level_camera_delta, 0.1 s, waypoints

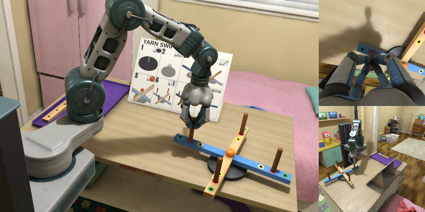R 167 636 961, 0 100 0, 63 0 -77, 10, tips 0 -15 156, 13 0 157, 0 15 157, -15 0 157. Base. Camera 773, 4 51 86, 100 -7 0

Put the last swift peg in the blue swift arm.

R500503500500499500490t500509495i482498490m500484491r517498490 B500500500
